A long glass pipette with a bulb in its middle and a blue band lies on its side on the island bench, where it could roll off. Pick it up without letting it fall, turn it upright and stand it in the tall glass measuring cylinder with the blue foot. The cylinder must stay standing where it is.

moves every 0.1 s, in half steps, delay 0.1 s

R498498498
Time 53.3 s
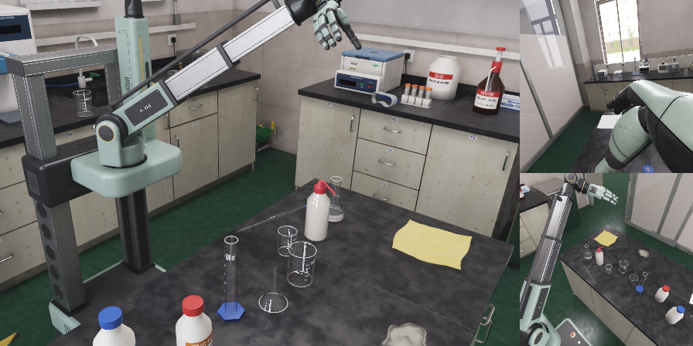C525 R551539525546567442439477424096t515488623i521606624m504606625r487607622e522528581

Rm500498500
Ri498500500m500481499r500489501
R500500498i496500500m500456485r500458494
Ri495500500m502444462r502436467
Rm502457456r503448447
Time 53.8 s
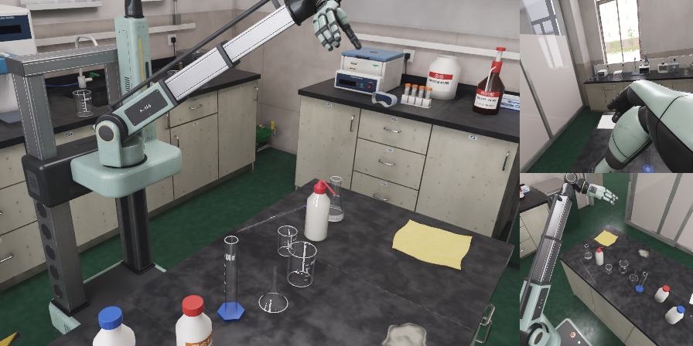C525 R551539525546567442439477424087t515488623i518605624m504574618r487579621e522528581

Ri498500500m502481468r502476456
Rr501496478
Rm500499494r500499493
Ri499500500m500500495r500500495
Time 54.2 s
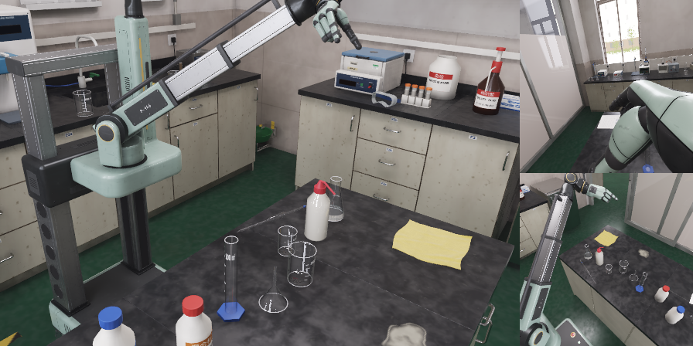C525 R551539525546567442439477424072t515488623i516605624m506544579r490540571e522528581

R498504500500500502500t500503501i499496501
R496512504497498506500t500507501i500493501
R491530511493498513500t500510501i500490501
R486552521486496521500t500511500i500490500
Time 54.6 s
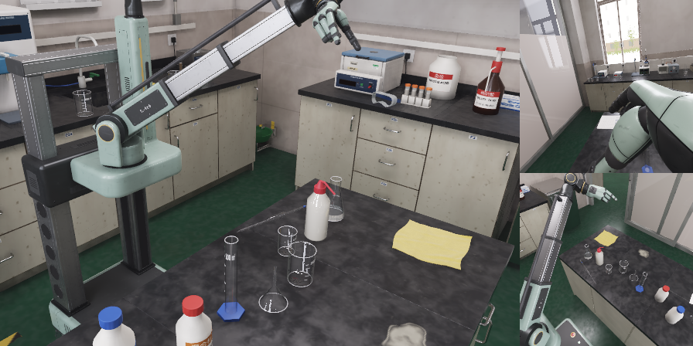C525 R551540525545568442440475424064t515493624i515599625m506544574r490540567e522529581

R481576530481494530500t500510500i500490500
R478594538479492536500t500510500i500490500
R476606542478492542500t500511500i500489500
R474612544478492546500t500512500i500489500
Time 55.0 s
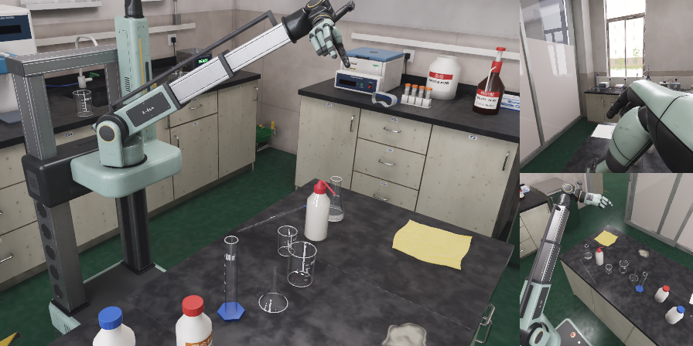C525 R548552530537568437447459425045t515505624i515587625m506544574r490540566e520541586

R474616546480492548500t500512500i500489500
R474616548483492551500t500510500i500495500
R474616546487490551500t500502500i500495500
R474616546489490551500t500502500
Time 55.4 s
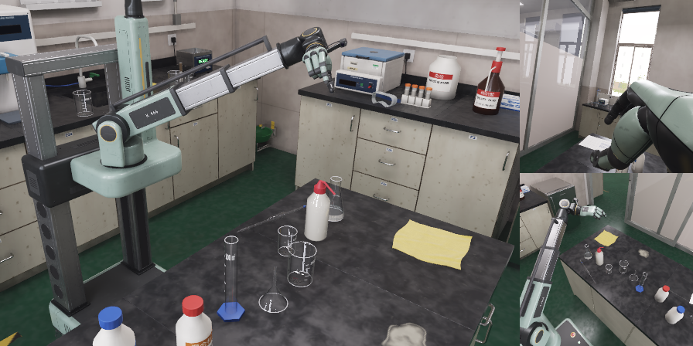C525 R544567536524568431461442429027t515517624i515576625m506544574r490540566e517561594

R474616544491490551500t500498500i500499500
R474616544495490552500t500505499i500495499m500500499r500500499
R474616544497490552500t500501500i500499500m501500500
R474614542501490552500t500502500i500498500m501500500
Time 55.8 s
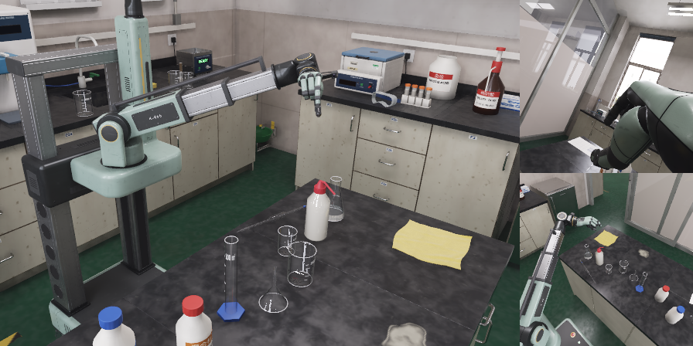C525 R539587544507569428486429431023t515520624i515572625m506544574r490540566e513579601

R474614542503490553500t500507499i500494499m500500499r500500498
R472614540507490551500t500501500i500499500m499500500r500500501
R472616540509490551500i500502500r500500501
R472616540513490551500m500500501
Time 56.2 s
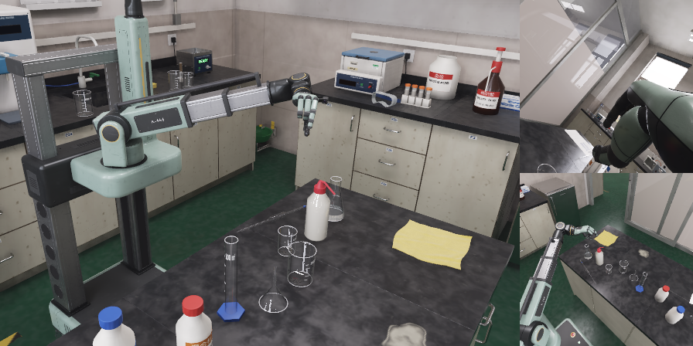C525 R535605551491570429509429430018t515523624i515569625m506543573r490540565e509593607

R475618538516490550500
R473618536518490550500
R473618536520490548500t500499500
R473620536524490548500
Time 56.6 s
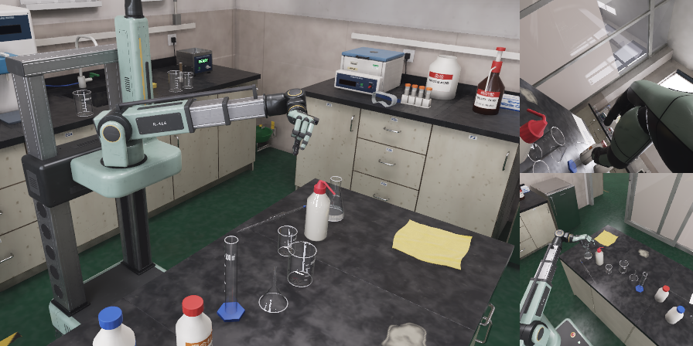C525 R530623557476570433531440426022t515521624i515573625m506543574r490540566e506605611

R473620534526490547500
R473620530528490545500
R473622528530490541500
R472622526535490539500
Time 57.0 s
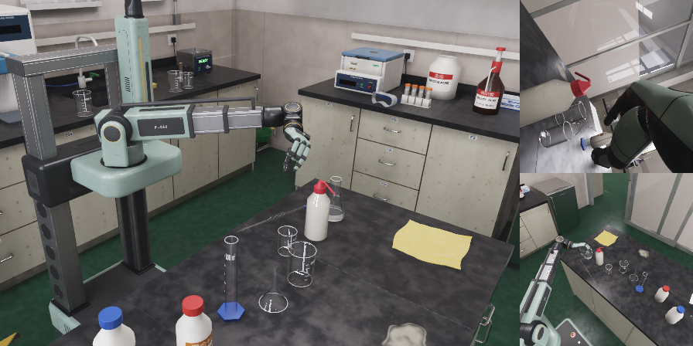C525 R525642562462570440547459422023t515521624i515573625m506543574r490540566e504616614

R472620522535488537500
R472618518537488535500
R475612514533490531500
R475606508530492525500
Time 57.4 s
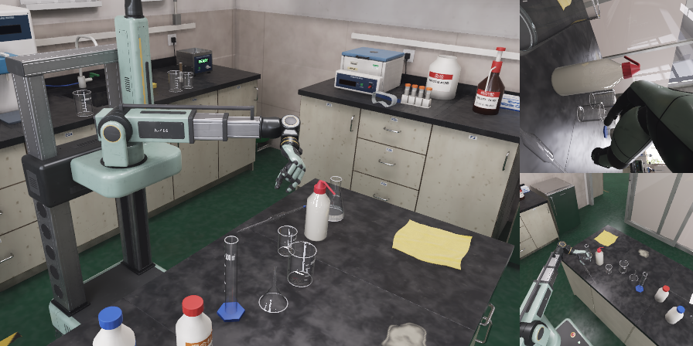C525 R521661566451571450558484420023t515520624i515573625m506543574r490540566e502626613

R478592504522494518500
R482576500
R486556499510498505500
R492538497
